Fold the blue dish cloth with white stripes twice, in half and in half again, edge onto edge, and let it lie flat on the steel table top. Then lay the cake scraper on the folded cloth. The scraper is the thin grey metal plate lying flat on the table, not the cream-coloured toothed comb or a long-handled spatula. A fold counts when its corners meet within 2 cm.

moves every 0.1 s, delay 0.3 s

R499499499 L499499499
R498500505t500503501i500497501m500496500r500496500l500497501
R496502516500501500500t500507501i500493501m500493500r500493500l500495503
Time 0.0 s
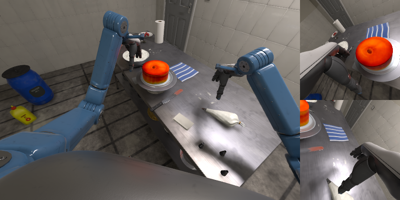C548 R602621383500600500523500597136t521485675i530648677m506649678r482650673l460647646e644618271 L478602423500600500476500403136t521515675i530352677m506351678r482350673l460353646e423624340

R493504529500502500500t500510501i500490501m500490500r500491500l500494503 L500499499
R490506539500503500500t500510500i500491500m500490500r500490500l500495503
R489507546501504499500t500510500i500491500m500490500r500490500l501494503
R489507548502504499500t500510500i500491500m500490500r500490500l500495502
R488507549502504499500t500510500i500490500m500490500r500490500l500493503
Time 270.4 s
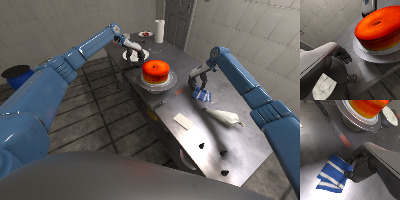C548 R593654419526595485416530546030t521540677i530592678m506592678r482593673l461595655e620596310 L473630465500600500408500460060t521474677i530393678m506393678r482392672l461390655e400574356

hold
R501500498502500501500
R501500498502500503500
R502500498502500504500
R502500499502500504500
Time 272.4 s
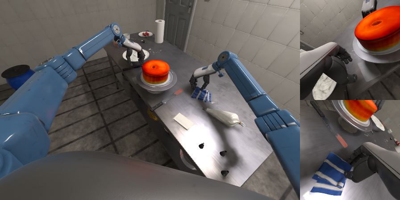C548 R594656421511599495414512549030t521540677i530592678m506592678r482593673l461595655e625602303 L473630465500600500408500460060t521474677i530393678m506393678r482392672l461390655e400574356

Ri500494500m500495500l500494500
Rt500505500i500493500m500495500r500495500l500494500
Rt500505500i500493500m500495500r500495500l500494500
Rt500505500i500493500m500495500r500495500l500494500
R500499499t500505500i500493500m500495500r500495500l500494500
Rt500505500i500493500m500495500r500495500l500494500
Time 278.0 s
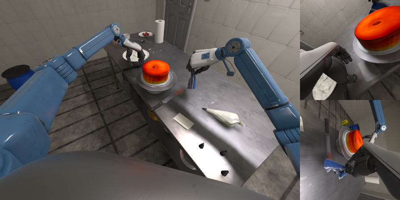C548 R573616414507587549401499516000t521554678i530572678m506570677r482570673l460573655e637605291 L473630465500600500408500460060t521474677i530393678m506393678r482392672l461390655e400574356

R535521496501500510500
R538518495500500508500
R536514496496501507500
R531513498491503507500
R524510500488504506500
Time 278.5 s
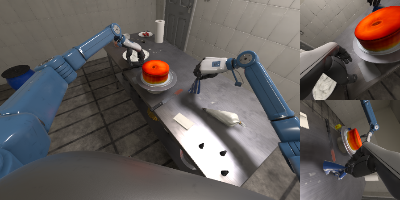C548 R587627413491586551403481515000t521554678i530572678m506570677r482570673l460573655e641613281 L473630465500600500408500460060t521474677i530393678m506393678r482392672l461390655e400574356

R519508500487504504500
R514506500486504503500
R512506500486504503500
R512504500487504503500
R513505500487504503500
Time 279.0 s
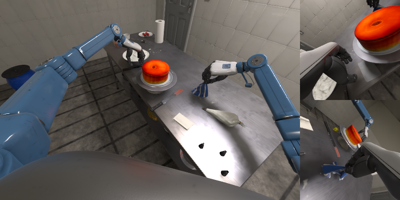C548 R600633412483592536407473524000t521554678i530572678m506570677r482570673l460573655e642612280 L473630465500600500408500460060t521474677i530393678m506393678r482392672l461390655e400574356

R513507500487505503500
R514510500488506504500
R518513498492508504500
R521516497496510503500
R521518495502511502500
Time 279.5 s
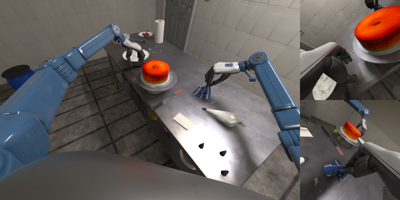C548 R607638411478597513411474538000t521553678i530572678m506570677r482570673l460573655e639606288 L473630465500600500408500460060t521474677i530393678m506393678r482392672l461390655e400574356

R518518495506511501500e509515477
R516518495506511500500
R515518496504511501500
R513518497501510501500
R510516498500508501500
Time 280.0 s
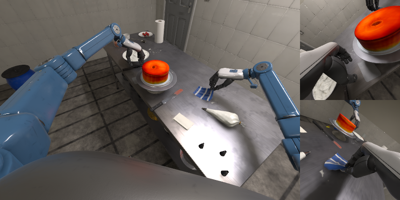C548 R617647410475596516421470553000t521553678i530572678m506570677r482570673l460573655e642610281 L473630465500600500408500460060t521474677i530393678m506393678r482392672l461390655e400574356

R505508498500505501500
hold
hold
R499499499
L499499499
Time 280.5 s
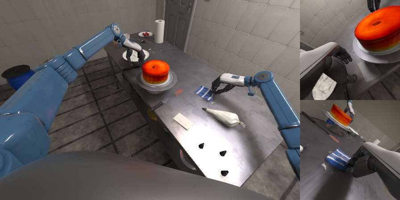C548 R622655410476595521430468564000t520554678i530572678m506570677r482570673l460573655e644616273 L473630465500600499408500460060t521474677i530393678m506393678r482392672l461390655e400574356

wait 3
R499498499
hold
R499499499
hold
hold
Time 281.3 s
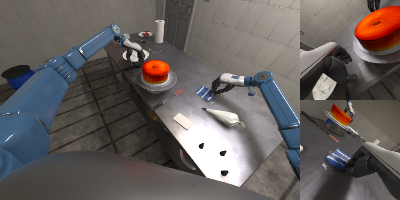C548 R622655410476595521429468563000t520554678i530572678m506570677r482570673l460573655e644616273 L473630465500600500408500460060t521474677i530393678m506393678r482392672l461390655e400574356

Ri499505501m500505500r501505500l500504500
Rl499506501
Ri499505501m500505500r501505500l498507501
Ri499505501m500505500r501505500l498508502
Ri499505501m500505500r501505500l499508501
Ri499505501m500505500r501505500l499507501
Ri500505501m500505500r500505500l500507500
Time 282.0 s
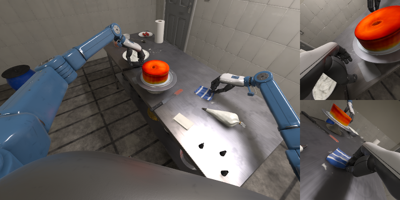C548 R622655410476595521429468563000t520561676i529580680m506578678r483575673l459579656e644616273 L473630465500600500408500460060t521474677i530393678m506393678r482392672l461390655e400574356

Ri500505501m500505500r500505499l500507500
Ri500505500m500505499r500505499l500507500
Ri500505500m500505499r500505499l500508500
Ri500505500m500505499r499506500l500508500
Ri500505500m500505499r499507501l501508500
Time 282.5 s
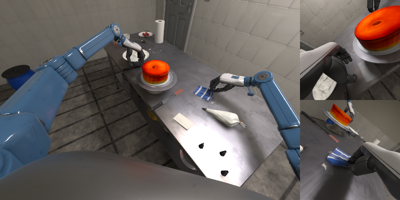C548 R622655410476595521429468563000t521574671i529593683m506590679r484583672l458591657e644616273 L473630465500600500408500460060t521474677i530393678m506393678r482392672l461390655e400574356

Ri500505501m500506500r499508501l501508499
Ri500505500m500507500r500508501l502507499
Ri500505500m500507500r500507500l502507499
R500498499i500505500m500508501r500507500l502508499
Ri500505500m500508501r499508500l501507499
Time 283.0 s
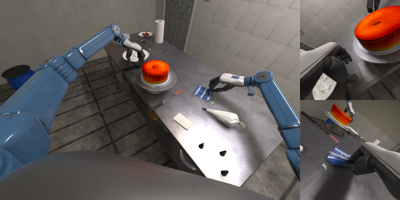C548 R622655410476595521429468563000t521579669i529599684m506598677r483594672l459604657e644616273 L473630465500600500408500460060t521474677i530393678m506393678r482392672l461390655e400574356

Ri500505500m500508500r499508500l500505499
Ri500505500r499508500
Ri500505500r500507500
Ri500505499
R499499498499500499500i500505499
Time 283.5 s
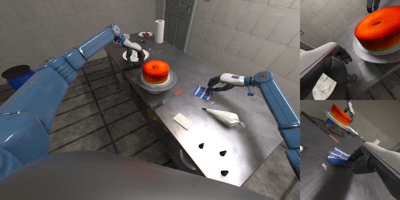C548 R622655410476595521429468563003t524585666i530608684m506611678r482607673l461616656e644616273 L473630465500600500408500460060t521474677i530393678m506393678r482392672l461390655e400574356

R499499499498500498500i500505499
R499498499497500497500i500505499
R498498499497500497500i500505499
R498499499498500496500i500505499
R498499499498500496500i501505499
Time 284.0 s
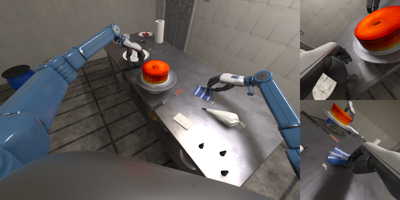C548 R622655410477595519429470564008t524585666i530616683m506613678r482613673l461617655e644615274 L473630465500600500408500460060t521474677i530393678m506393678r482392672l461390655e400574356

R499498499497500497500i501504499
R499498499497500497500i500502499
R498499500497500497500i500500499
R498499500497500496500i500498499
R498499499498500496500i500496499
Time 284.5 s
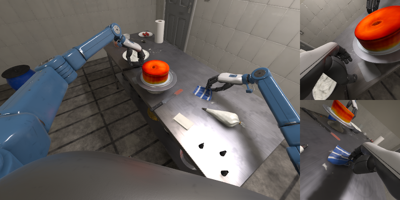C548 R621655409483598514427478565012t524585666i530624681m506613678r482613673l461617655e645613276 L473630465500600500408500460060t521474677i530393678m506393678r482392672l461390655e400574356

R498499499498500497500i500495500
R499499499497500497500i500495499
R498498500497500497500i500496499
R498499500497500496500i500497499
R498500499497500496500i500496499
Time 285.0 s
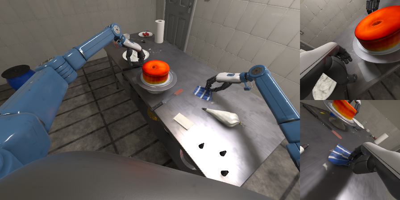C548 R621656409489599509426486566010t524585666i530620679m506613678r482613673l461617655e644611278 L473630465500600500408500460060t521474677i530393678m506393678r482392672l461390655e400574356

R498499499498500497500
R498498499498500497500
R498499499497500497500
R499499499497500497500
R499499499498500497500
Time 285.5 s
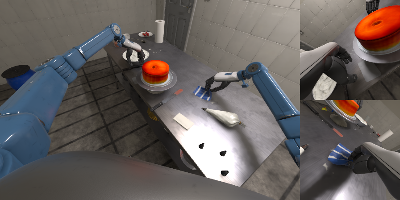C548 R621656409495600503426494567007t524585666i530614678m506613678r482613673l461617655e644608281 L473630465500600500408500460060t521474677i530393678m506393678r482392672l461390655e400574356

hold
hold
hold
hold
Rt498483507
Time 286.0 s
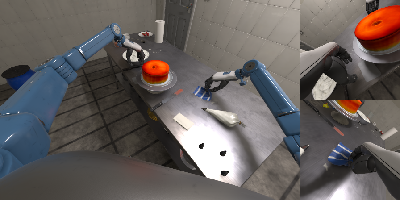C548 R620656409500600499426501567007t524585666i530613678m506613678r482613673l461617655e643606283 L473630465500600500408500460060t521474677i530393678m506393678r482392672l461390655e400574356

R500499499
Rt498484506
Rt498485504
Rt498486503
hold
hold
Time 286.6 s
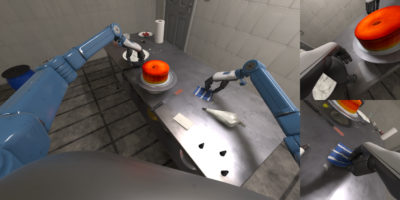C548 R620656409500600499426500567023t522569673i530613678m506613678r482613673l461617655e643606283 L473630465500600500408500460060t521474677i530393678m506393678r482392672l461390655e400574356

Rt500499500
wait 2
R500500499t500501500
R500501499
R500501499501499500500
hold
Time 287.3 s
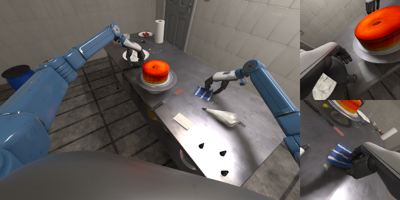C548 R620656409500600499426500567037t519555676i530613678m506613678r482613673l461617655e643606283 L473630465500600500408500460060t521474677i530393678m506393678r482392672l461390655e400574356

R500500498500500500500
hold
hold
R500500499
Ri500493500m500493500r500492500l499493501
Ri502495501m499495502r497495502l499490501
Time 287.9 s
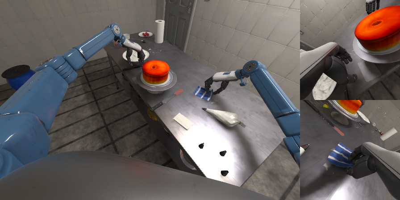C548 R620656409500600500425500567036t520556676i530613678m506613678r482613673l461617655e643607283 L473630465500600500408500460060t521474677i530393678m506393678r482392672l461390655e400574356

Ri502495501m498495502r497495502l499490501
Ri502495501m499495501r497495502l499490500
Rm500495501l500490500
Rt500499500i500495501m500495501r500495501l500490500
Ri499495501m500495501r501494501l500492500
Rm500494500r501494500l500492500
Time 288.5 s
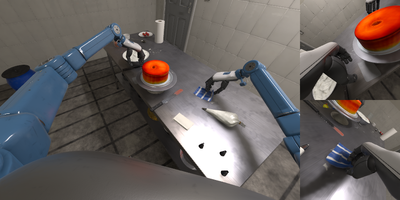C548 R620656410499600500425499567028t520556676i532606679m504605680r479605675l459602656e643607283 L473630465500600500408500460060t521474677i530393678m506393678r482392672l461390655e400574356

Ri500495501m501493500r501493500l500492499
Ri500495500m501493499r501492499l501492499
Ri500495501m500492499r501492499l502493499
Ri499495500m500492499r501492499l502495499
Ri499494500m500492499r501492499
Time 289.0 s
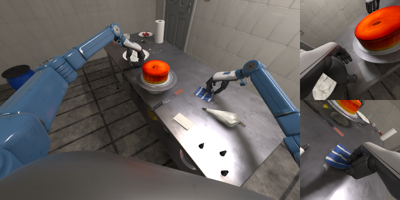C548 R620656410499600500425499567022t520555676i532600680m505596681r480595676l459587656e643607283 L473630465500600500408500460060t521474677i530393678m506393678r482392672l461390655e400574356

Ri499492499m501492498r501492498l500499500
Ri500492499m501492498r501493498
Ri500491498m501492497
Ri499492498m500493497
Ri499492498
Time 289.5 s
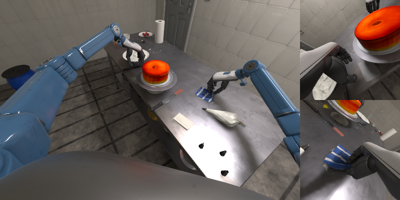C548 R620656410499600500425499567011t520555676i531591680m506582678r482581673l461581655e643607283 L473630465500600500408500460060t521474677i530393678m506393678r482392672l461390655e400574356

Ri499493499m500498500
Ri499493498
Ri500494498
Rt500501500
hold
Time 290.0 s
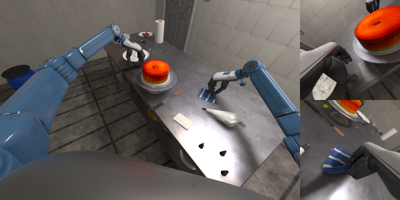C548 R620656409500600500425500567002t519554676i530579678m506574676r482578673l461581655e643607283 L473630465500600500408500460060t521474677i530393678m506393678r482392672l461390655e400574356

hold
R500491499t502500500i500504501m500506502r500502500l500503500
R500482499t503496500i499508501m500511502r500506500l500506500
R499475499t502492500i499512501m500512501r500509500l500509500
R496476499500499500500t500490500i500511500m500510500r500510500l500510500
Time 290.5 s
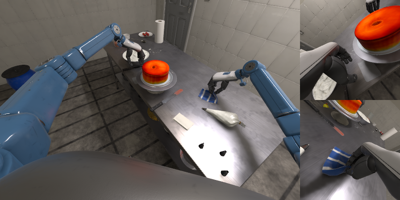C548 R620656409500600500425500567001t519553677i530576677m506575676r482579673l461581655e643607283 L473630465500600500408500460060t521474677i530393678m506393678r482392672l461390655e400574356

R487482500500496500500i500507500m500507500r500507500
R478489501499494500500r500504500l500504500
R472495501499493499500m500501500
R472498502500493499500
R474500501500493500500
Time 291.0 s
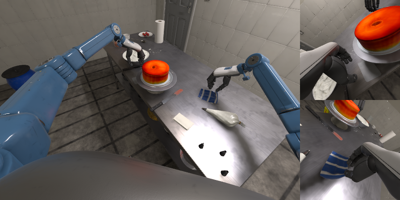C548 R617646410500600500423500564027t521543676i530591678m506591678r482591672l461594655e644604285 L473630465500600500408500460060t521474677i530393678m506393678r482392672l461390655e400574356

R480499500499494500500 L500498498
R488499499
hold
hold
hold
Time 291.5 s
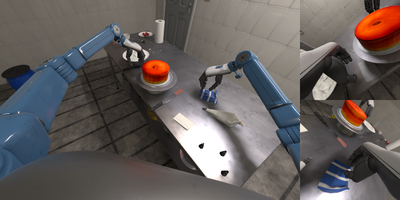C548 R604646411501600499416502554028t521542676i529591678m506591678r482592672l461595655e639604290 L473630465500600500408500460060t521474677i530393678m506393678r482392672l461390655e400574356

R500506498501498501500
R498512498501497501500e495502504
R498517498500496501500
R498516498501496500500
R498516497501496501500
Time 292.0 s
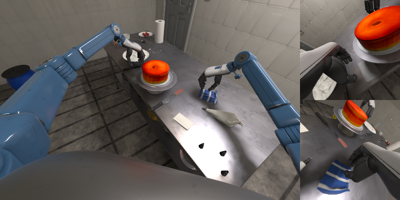C548 R604648410500600500415501553028t521542676i529591678m506591678r482592672l461595655e638604291 L473630465500600500408500460060t521474677i530393678m506393678r482392672l461390655e400574356

R498513497501496501500
R499506498
hold
R500499499
hold
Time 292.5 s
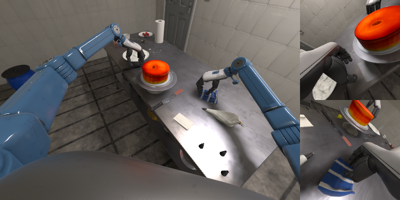C548 R603656410499600501411499546028t521542676i529591678m506591678r482592672l461595655e636607290 L473630465500600500408500460060t521474677i530393678m506393678r482392672l461390655e400574356

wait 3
R500501498
R500502498
R500503499
R500504499t501499500
hold
hold
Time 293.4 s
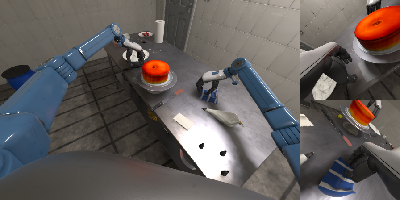C548 R603657410499600501411499546028t521542676i529591678m506591678r482592672l461595655e636607290 L473630465500600500408500460060t521474677i530393678m506393678r482392672l461390655e400574356

Ri500501500r500499500l500499500
Rt501504500i500499500r500496500l500495500
Rt501508498i500497499m500498499r500496500
Rt501511498i500495499r500497500
Rt500507498r500498500
Rt500502500i500499500
Rt500498501m500499501r500499500l500499500
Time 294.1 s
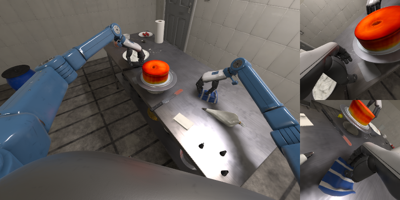C548 R603657410500600501411500547024t522545676i529590677m506591677r482588672l460591655e636607291 L473630465500600500408500460060t521474677i530393678m506393678r482392672l461390655e400574356

Rt500501500i500499500r500499500
Rt501509498i500494499m500496500r500499500l500498500
Rt502516494i500490497m500495498r500498500
R500503498t501515495m500495499r500498500l500498500
Ri500494499m500497500r500498500l500498500
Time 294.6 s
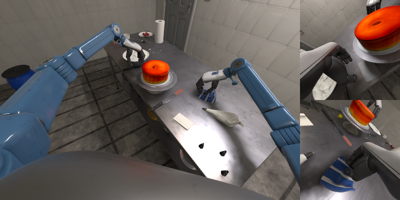C548 R603657410499600501411499546014t522552674i529587677m506588677r482586672l460589655e636607291 L473630465500600500408500460060t521474677i530393678m506393678r482392672l461390655e400574356

Rm500498500
R501503498t501509497i499493498m500498500r500498500l501498500
Rt501510497i499492498m500497500r500498500l501498500
Rr500498500l500498500
Ri500491497r500498500l500498500
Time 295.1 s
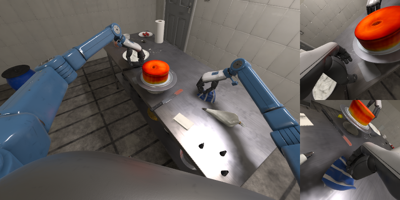C548 R603657410499600501411499546000t523562672i530582676m506582676r482583672l460586655e636608290 L473630465500600500408500460060t521474677i530393678m506393678r482392672l461390655e400574356

Rt501511496i500490497m500497499r500498500l500498500
Rt501512496r500498500
Rl500499500
Ri499489497r500499500l500499500
Rt501512495m500498499r500499500l500499500
R500498499t501513495r500499500l500499500
R500494499499500499500m500497500r500499500l500499500
R500489499499500498500i500488496r500499500l500499500
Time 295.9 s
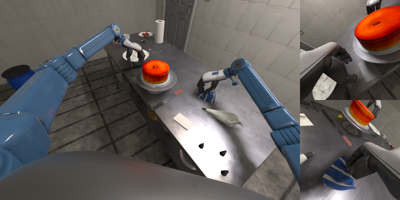C548 R603657410499600501411498546000t523562673i530581677m506578676r482579672l461582655e636608291 L473630465500600500408500460060t521474677i530393678m506393678r482392672l461390655e400574356

R502482497t501514495r500499500l500499500
R505476496i499487496m500498499r500499500l500499500
R508473494m500498499r500499500l500499500
R510474493499500500500t501514494i499486495m500497499r500498500l500499500
R511476494t501515494l500499500
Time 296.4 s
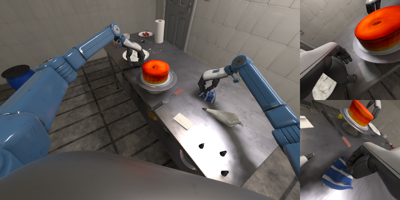C548 R603652409501600500411501547000t523563673i530582678m506577676r482577672l461580655e637606291 L473630465500600499408500460060t521474677i530393678m506393678r482392672l461390655e400574356

R508479495
R504488497l500499500
hold
hold
R500499499
